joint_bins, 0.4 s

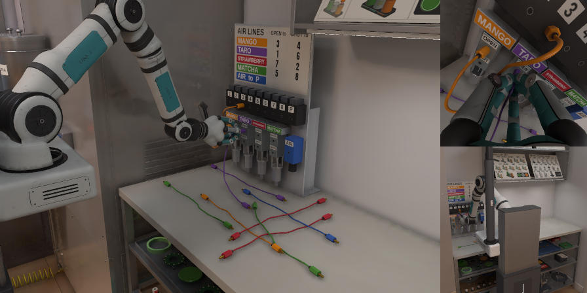R joints -17 45 111 14 -54 102, 759 155 187, 97 8 -23, 1 -96 -29, 5, tips 0 -11 148, 10 -3 148, 6 9 141, -6 9 148, -8 -3 150. Torso joints 764. Base. Camera -84 -932 594, 55 77 -32, 81 -58 0

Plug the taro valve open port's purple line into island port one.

128 128 128 128 128 128 42 128 117 128 139 125 131 136 137 132 120 140 133 114 123 135 128 128 128 128
